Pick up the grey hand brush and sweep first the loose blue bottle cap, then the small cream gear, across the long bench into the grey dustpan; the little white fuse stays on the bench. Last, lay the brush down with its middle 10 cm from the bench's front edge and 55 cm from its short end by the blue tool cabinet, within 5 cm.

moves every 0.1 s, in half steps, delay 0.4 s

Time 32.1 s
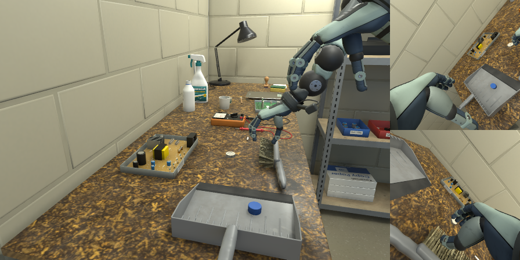C521 R554578431488599496404489525044t513513604i518569605m504569605r489570602e620485462 L553522355500600500597500474081t513510603i518411604m503411605r489410602e624470299

R515504486t499492501
R505502497498500501500
R501498502
hold
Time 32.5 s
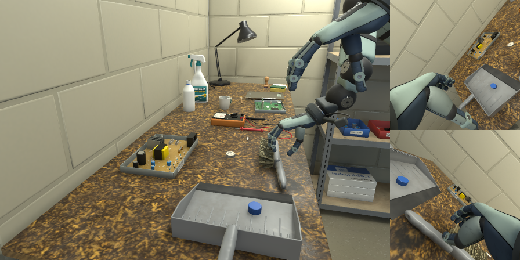C521 R563581419477597493405480525033t513519604i518563605m504566605r489566602e618486454 L553522355500600500597500474081t513510603i518411604m503411605r489410602e623470299

hold
hold
R500516500m500499500r500499500
R495532499t500501500i500499500r500498500
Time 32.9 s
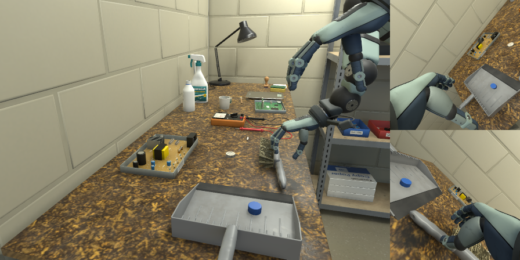C521 R564582418476597492405479525039t513513605i518565605m504565605r489566602e617487452 L553522355500600500597500474081t513510603i518411604m503411605r489410602e623470299

R493538497m500499500
R493538497t500502500i500498500m500498500
R495536499t500505500i500497500r500499500
R496530500t500501500i500499500m500499500
R498518501
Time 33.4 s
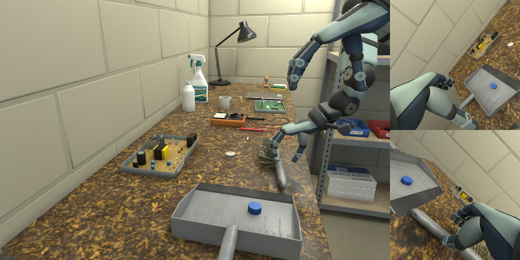C521 R563585418476597492405479525039t512513605i518565605m504565605r489566602e615490451 L553522355500600500597500474081t513510603i518411604m503411605r489410602e623470299

hold
hold
Rt500502500i500498500m500498500r500498500
Rt500505500i500495500m500495500r500495500
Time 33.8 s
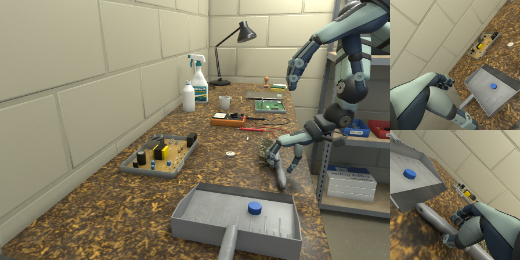C521 R561593417476597492405479525033t513517605i518562605m504563605r490564602e612496450 L553522355500600500597500474081t513510603i518411604m503411605r489410602e623470299

Ri500495500r500495500
Rt500505500i500494500m500495500r500495500
Rt500505500i500494500m500495500r500495500
Rt500505500i500494500m500495500r500495500
Rt500505500i500494500m500495500r500495500
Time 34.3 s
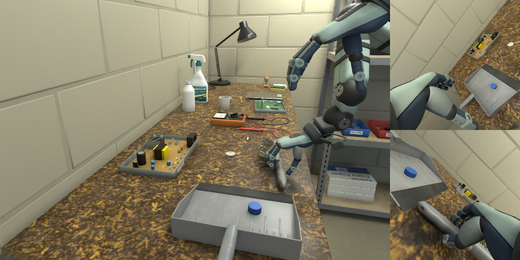C521 R561594417476597492405479525031t513517605i518561605m504561605r490562602e612497449 L553522355500600500597500474081t513510603i518411604m503411605r489410602e624470299

Rt501507498i500495499m500498499r500498499
Rt502524491i499488495m500495497r500496499
Rt505537482i499481491m500491496r500494498
Rt505539478i499478489m500489495
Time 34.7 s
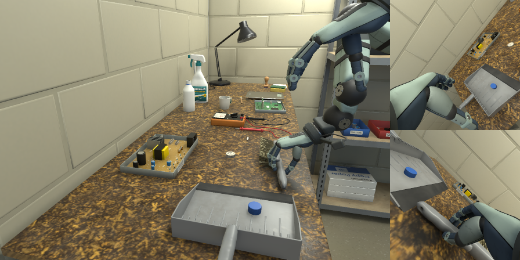C521 R561594417476597492405479525021t513522605i518555606m504555606r489556602e612496449 L553522355500600500597500474081t513510603i518411604m503411605r489410602e623470299

Rt505538479i499476489m500488495r501493498
hold
hold
Rm501488495
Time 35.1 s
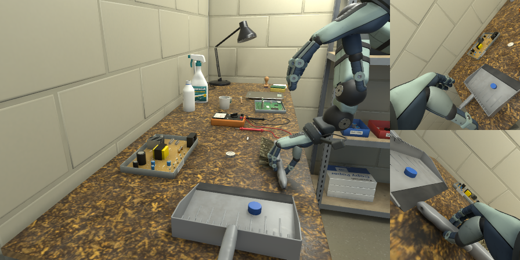C521 R561594417477597492405479525017t513524604i517553605m504554605r489555602e612496449 L553522355500600500597500474081t513510603i518411604m503411605r489410602e623470299

hold
R498488501499506494500
R492478502496510486500
R486470504493516481500
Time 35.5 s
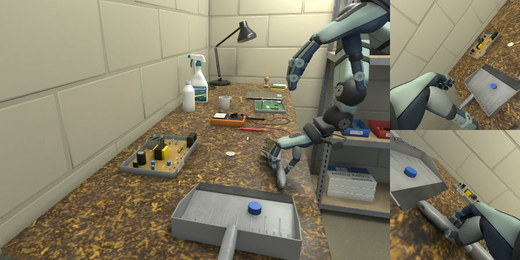C521 R561594417477597492405479525016t513525604i519553605m503554605r490555602e612496449 L553522355500600500597500474081t513510603i518411604m503411605r489410602e624470299

R486466504491520477500
R485466507491520477500
R484472505490520476500
R484480505490520476500
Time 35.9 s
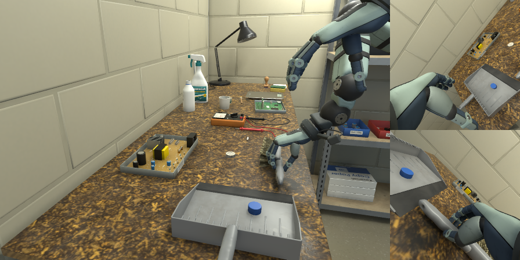C521 R560591417483598491406486530016t514525604i519553605m504554605r490555602e613495450 L553522355500600500597500474081t513510603i518411604m503411605r489410602e624470299

R485484507488520477500
R485486507487520478500
R485486507487520478500
R485486507485520479500
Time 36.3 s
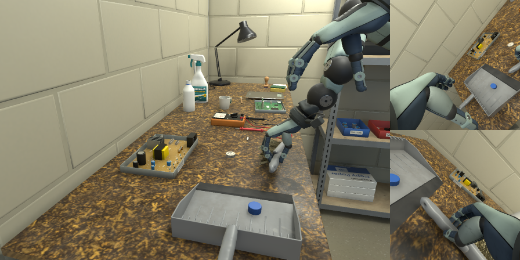C521 R556585418500599484412508546016t514525604i519553605m504554605r490555603e614492452 L553522355500600500597500474081t513510603i518411604m503411605r489410602e624470299

R485488507485520479500
R485490507483520480500
R487490506483520480500
R488490507481520481500
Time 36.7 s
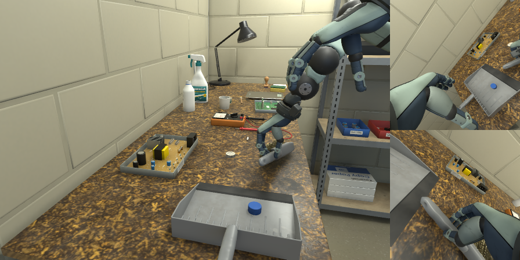C521 R553583419512596474421525556016t514525604i519553605m504554605r490555603e614493452 L553522355500600500597500474081t513510603i518411604m503411605r489410602e624470299

R488492507481520481500r501492497
R486492508481520484500
R488494507481520484500
R488494507479520485500
